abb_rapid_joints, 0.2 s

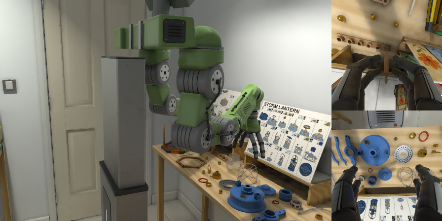R joints -28 -12 83 45 66 -155 4, 459 5 1016, 0 0 -100, 0 100 0, 126, tips 18 -74 147, 18 74 147, -18 74 147, -18 -74 147. L joints 33 26 38 35 37 -102 -78, 605 511 927, 25 6 -97, -22 97 0, 24, tips 18 20 147, 18 -20 147, -18 -21 147, -18 20 147. Torso joints 769. Base. Camera -345 -928 1431, 39 90 -20, 92 -39 2
T_ROB_R: MoveAbsJ [-28.2,-11.8,82.6,44.7,66.1,-155.1,4.3], vmax, fine, tool0;
T_ROB_R: g_MoveTo 126.1;
T_ROB_R: Set_thumb [18.4,-73.8,146.7];
T_ROB_R: Set_index [18.4,73.6,146.7];
T_ROB_R: Set_middle [-18.4,73.6,146.7];
T_ROB_R: Set_ring [-18.4,-73.6,146.7];
T_ROB_L: MoveAbsJ [32.9,25.7,37.9,35.2,36.8,-102.0,-78.2], vmax, fine, tool0;
T_ROB_L: g_MoveTo 23.7;
T_ROB_L: Set_thumb [18.4,19.7,146.7];
T_ROB_L: Set_index [18.4,-20.0,146.7];
T_ROB_L: Set_middle [-18.4,-20.6,146.7];
T_ROB_L: Set_ring [-18.4,20.3,146.6];
Set_torso [768.5];
Set_base [0.0,0.0,0.0];

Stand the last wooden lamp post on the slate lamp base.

T_ROB_L: MoveAbsJ [32.9,25.7,38.0,35.2,36.8,-102.1,-78.2], vmax, fine, tool0;
T_ROB_L: g_MoveTo 14.9;
T_ROB_L: Set_thumb [18.4,14.7,146.7];
T_ROB_L: Set_index [18.4,-15.0,146.7];
T_ROB_L: Set_middle [-18.4,-15.6,146.7];
T_ROB_L: Set_ring [-18.4,15.3,146.6];
